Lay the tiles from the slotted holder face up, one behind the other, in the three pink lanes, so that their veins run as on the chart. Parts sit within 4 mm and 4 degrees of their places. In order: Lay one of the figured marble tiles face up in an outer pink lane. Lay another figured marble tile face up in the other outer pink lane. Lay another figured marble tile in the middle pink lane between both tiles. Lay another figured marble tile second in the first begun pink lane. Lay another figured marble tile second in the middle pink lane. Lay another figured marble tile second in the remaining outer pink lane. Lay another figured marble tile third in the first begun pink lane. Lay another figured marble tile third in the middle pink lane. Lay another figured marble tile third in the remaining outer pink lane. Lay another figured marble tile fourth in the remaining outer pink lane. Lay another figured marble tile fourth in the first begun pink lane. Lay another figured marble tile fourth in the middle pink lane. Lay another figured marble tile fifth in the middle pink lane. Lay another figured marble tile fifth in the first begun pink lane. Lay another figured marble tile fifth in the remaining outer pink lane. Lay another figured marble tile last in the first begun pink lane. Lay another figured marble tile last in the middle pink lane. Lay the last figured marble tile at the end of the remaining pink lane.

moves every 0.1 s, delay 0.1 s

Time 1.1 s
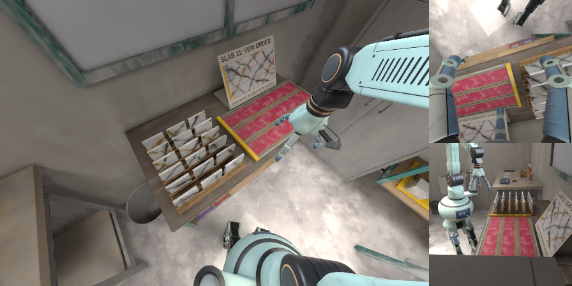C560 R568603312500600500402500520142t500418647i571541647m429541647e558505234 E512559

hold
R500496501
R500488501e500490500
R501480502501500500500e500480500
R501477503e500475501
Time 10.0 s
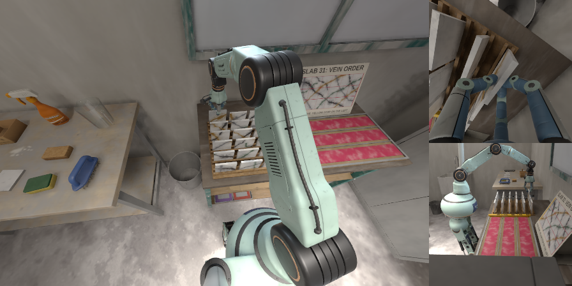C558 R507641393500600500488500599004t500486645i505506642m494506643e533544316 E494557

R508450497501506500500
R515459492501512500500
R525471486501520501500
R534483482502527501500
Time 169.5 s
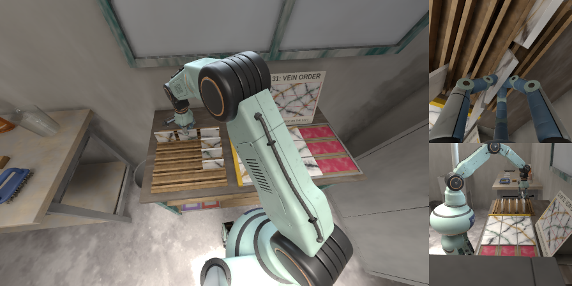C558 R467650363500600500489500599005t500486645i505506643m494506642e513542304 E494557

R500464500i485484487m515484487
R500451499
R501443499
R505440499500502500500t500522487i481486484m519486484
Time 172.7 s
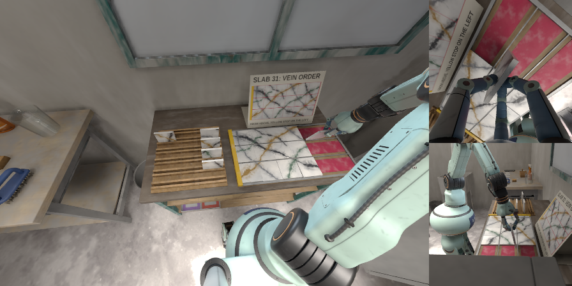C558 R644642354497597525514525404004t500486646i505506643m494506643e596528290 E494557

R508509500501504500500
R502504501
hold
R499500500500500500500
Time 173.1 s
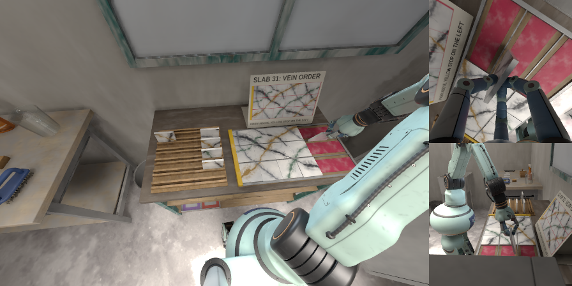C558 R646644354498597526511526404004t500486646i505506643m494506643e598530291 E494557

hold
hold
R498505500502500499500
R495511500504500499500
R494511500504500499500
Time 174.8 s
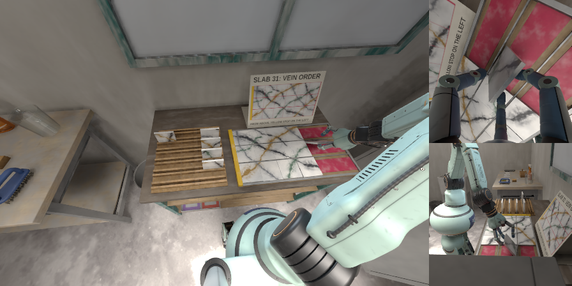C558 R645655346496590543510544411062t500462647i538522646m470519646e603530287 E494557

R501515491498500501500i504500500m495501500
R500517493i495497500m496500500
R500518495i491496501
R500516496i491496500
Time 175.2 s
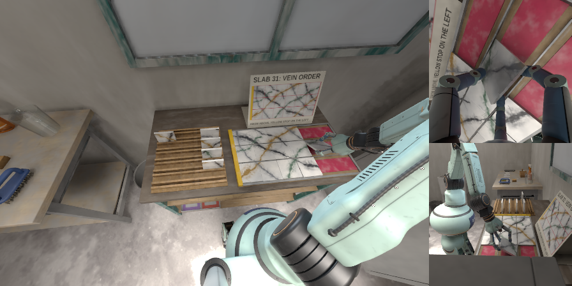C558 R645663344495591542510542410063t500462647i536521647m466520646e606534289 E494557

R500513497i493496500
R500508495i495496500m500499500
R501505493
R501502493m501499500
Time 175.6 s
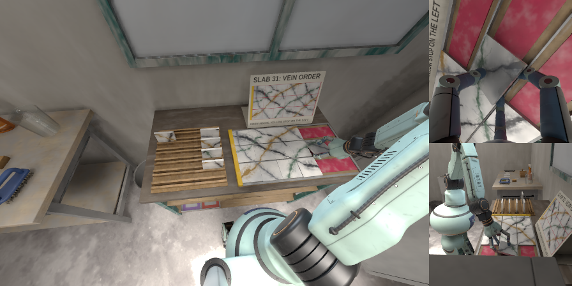C558 R645666342495591542510542410059t500462647i531519647m465519646e609536289 E494557

R501500494m502500500
R501499495i500499500
R500500494i501499499m501500500
R500500494i502500500
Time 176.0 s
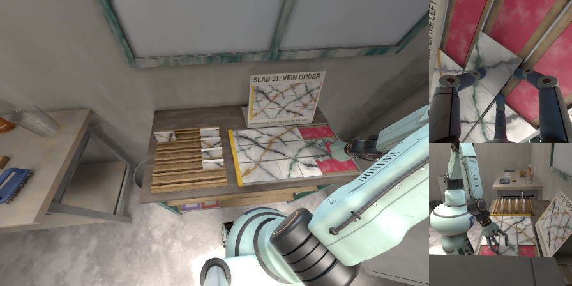C558 R645666339495591542510542410058t500462647i530517647m467519647e609535288 E494557

R500500495i502501500
R500500499i502502500
R500500504
R500500506i501501500
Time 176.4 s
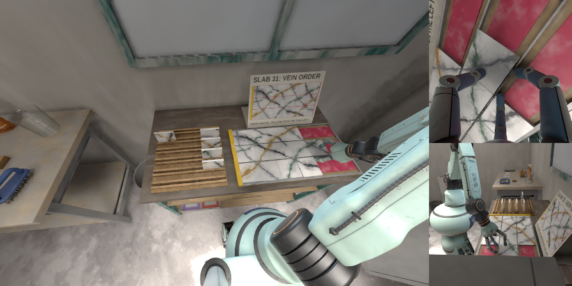C558 R645666339495591542510542410059t500462647i532519647m467519647e609535288 E494557

R499500506
R499500505
R500500503
R500500502
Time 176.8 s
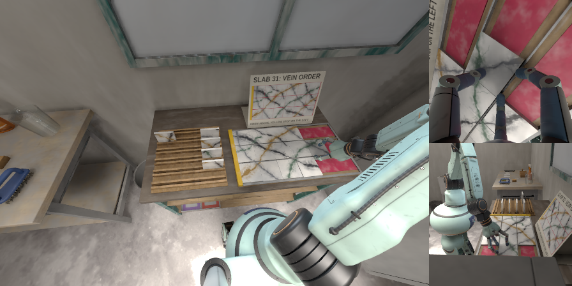C558 R645666340495591542510542410060t500462647i533520647m467520647e609536289 E494557

hold
Ri500498500m500498500
hold
R500500501
R500494499i500497500m501497500
R500488496t500503500i497496500m504496500
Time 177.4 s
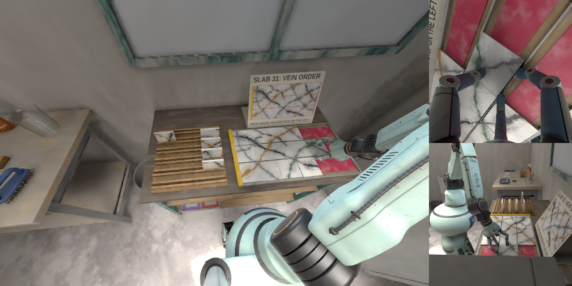C558 R645664340495591542510542410059t500462647i533519647m467518647e608535288 E494557

R498488496500499499500t500506499i494496499m506496499
R494491499500498498500t500512497i486493496m513493496
R484489502499494497500t500505500i496498500m504498500
R471485505498488495500t500506499i493496498m507496498
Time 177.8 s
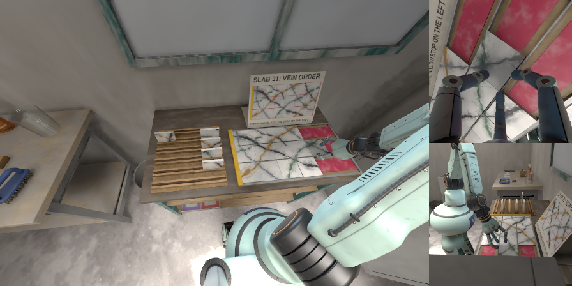C558 R642660340496591541515542410039t500472645i523513645m476513644e604530286 E494557

R454486506498482492500t500499501i502501502m499501502
R441487507498477490500t500504499i494497499m506497499
R436487508497475490500t500498501i502501502m498502502
R436488508497474490500t500499501i502501501
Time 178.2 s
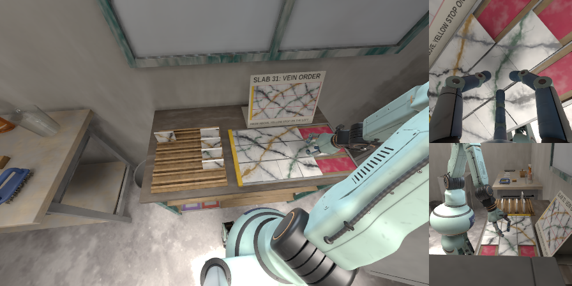C558 R615653343497593536553532422036t500473646i522513646m478513646e588522286 E494557

R434489507497473490500
R433489506497473491500
R435488506497473491500
R436488506497472491500
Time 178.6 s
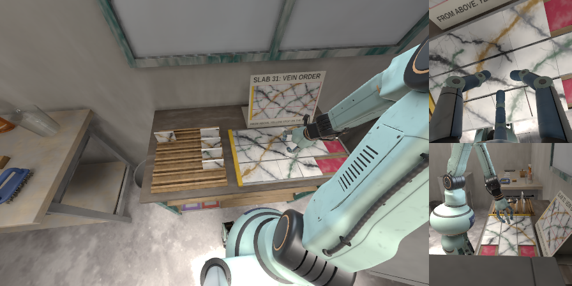C558 R586648345498595531584519449041t500472647i525514646m476514647e571515284 E494557

R438489506496473492500
R436489507496473493500
R435488508496473493500
R436488508497473493500
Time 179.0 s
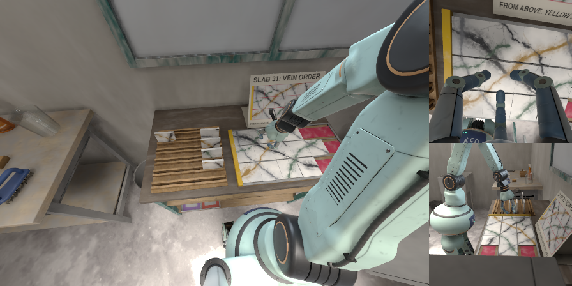C558 R558643348498597525599505488041t500472647i525514646m476514647e558512281 E494557

R435490508497472494500
R435492507496472495500
R434494508496472495500
R433496510496472495500
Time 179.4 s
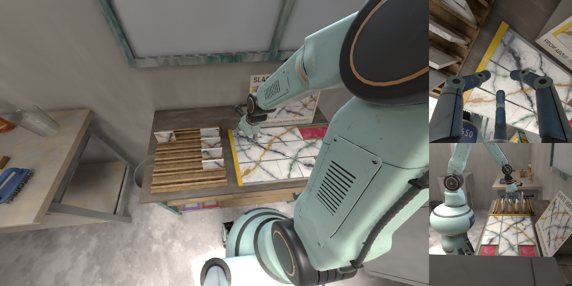C558 R529640351499598519595495530041t500472647i525514646m476514647e547513282 E494557

R432498510496472495500
R433499510496472496500
R433500509496471496500
R435501507496472497500
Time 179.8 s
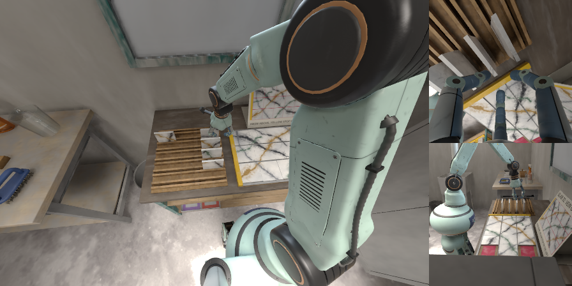C558 R499639354500599513573491568041t500472647i525514646m476514647e534519288 E494557

R435500506496472498500
R434500507496472498500
R433499508496471498500
R432499508496471498500
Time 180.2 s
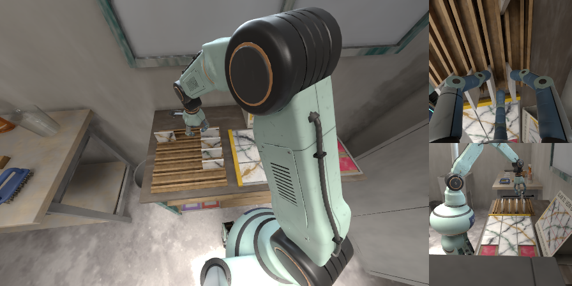C558 R473639356500600508542493590041t500472647i525514646m476514647e519529294 E494557

R434499508496472499500
R437500508496473500500
R445502507497475500500
R456503506498480500500
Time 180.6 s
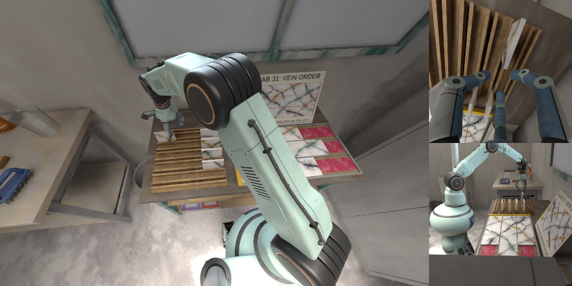C558 R446639359500600502502498600041t500472647i525514646m476514647e503545300 E494557

R471504504499488501500
R483504502499493501500
R493503501
hold
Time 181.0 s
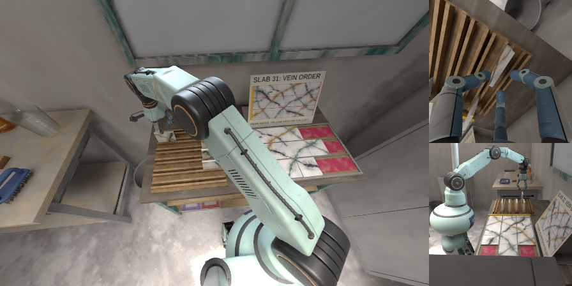C558 R437640360500600500489500599041t500472647i525514646m476514647e498554302 E494557

R500500500
hold
R500501500
R500507500
R500515500
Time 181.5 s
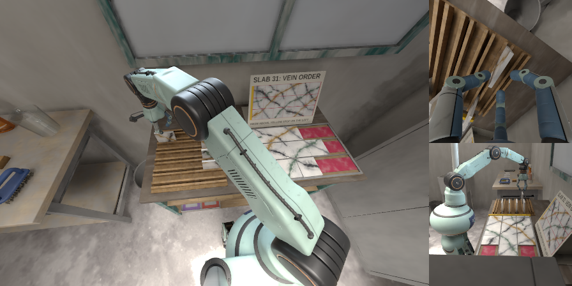C558 R437642360500600500489500599041t500472647i525514646m476514647e498554302 E494557

R499522500
R499525500t500506500i495497500m505497500
R499520500t500512500i490494500m510494500
R500511501t500512500i490494500m511494500
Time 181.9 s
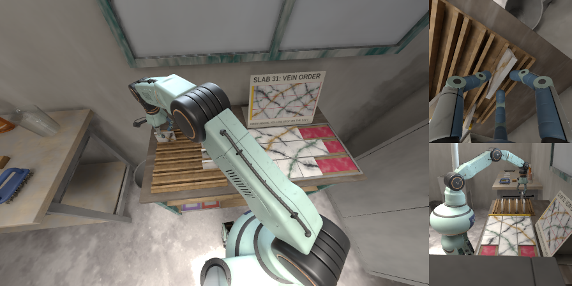C558 R437651360500600500489500599027t500480647i519511647m481511647e496558303 E494557

R500504501t500512500i489494500m511493500
Rt500503499i495498498m505497498
Rt500510495i486492492m514492492
Rt500519488i479487484m522487483
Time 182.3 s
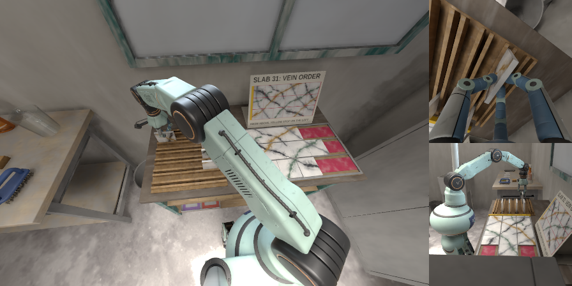C558 R437652360500600500489500599008t500485646i508507644m492507644e496559304 E494557

R500499500t500523485i477485482m523485481
R500494500t500525485i482485486m518485485
R499488500i483485487m516485487
R499477500i484484487m516484487
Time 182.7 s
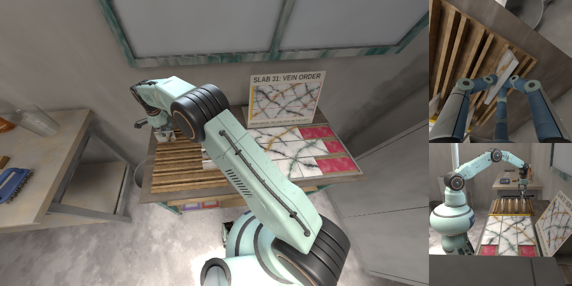C558 R437649360500600500489500599004t500486646i506506643m495506643e496558303 E494557

R500465501
R503456500
R508453499500501500500i485483486m515483486
R518458497500504500500
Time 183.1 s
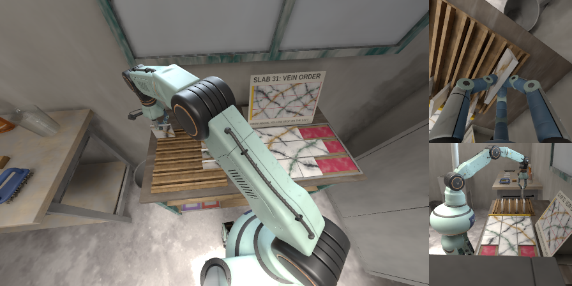C558 R438632360499600500490500599004t500486646i506506643m495506643e500550301 E494557

R530467494500507501500
R543480492499510501500i486483487m514483487
R554491489499512501500
R560497488499513502500t500524485i487483487m513483487
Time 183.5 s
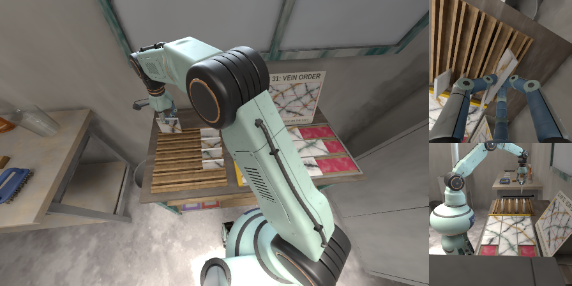C558 R459623356497600500507500600004t500486646i506506643m495506643e513533295 E494557

R563498487499513502500
R564498488499513502500i488483488m512482488
R566498488498514502500
R567499489498514501500
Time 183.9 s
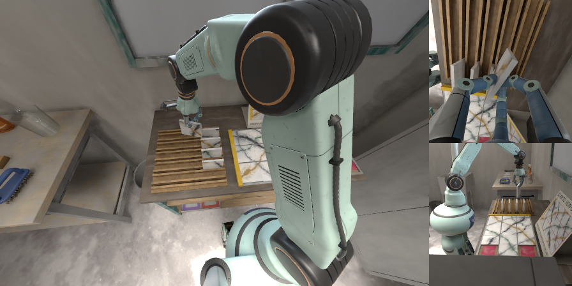C558 R484623352493600500525502597004t500486646i506505643m495506643e530519287 E494557

R564501489498514501500i489482488m511482488
R564500488498514501500
R563498488498513502500t500525484i489482489m510482489
R563498488498513502500
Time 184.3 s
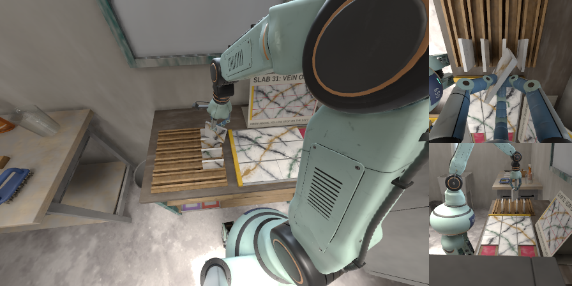C558 R512623347490599499544505590004t500486646i506505643m495505643e544512279 E494557

R564499488498514501500
R562499488498513501500i491482489m508482489
R562501489498513501500
R563505490497513501500i492482490m507482490
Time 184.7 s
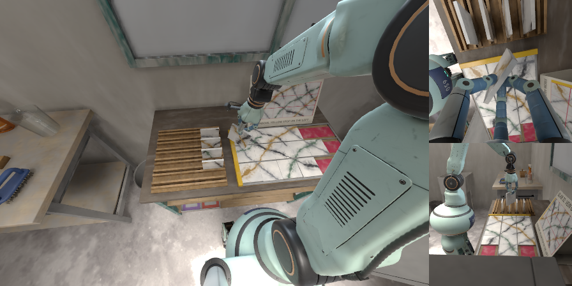C558 R540623341486599499561509578004t500485646i506505643m495505643e553509272 E494557

R564508492497514501500
R565508492497514501500
R564508491497513501500t500526483i493482490m506482491
R563509489497513501500
